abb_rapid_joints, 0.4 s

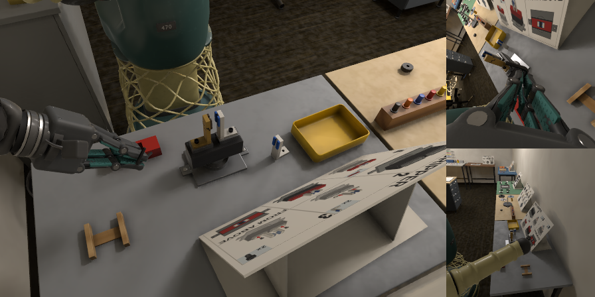R joints 129 50 54 100 -25 -60 0, 733 -150 157, -7 70 -71, 42 -62 -66, 5. Torso joints 464. Camera 1069 -88 601, -55 17 -81, 30 96 0
MoveAbsJ [128.8,49.5,54.4,99.6,-25.1,-60.1,0.0], vmax, fine, tool0;
g_MoveTo 4.8;
Set_torso [464.4];

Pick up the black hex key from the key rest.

MoveAbsJ [127.1,49.9,58.4,101.0,-27.2,-59.5,-12.5], vmax, fine, tool0;
g_MoveTo 0.0;
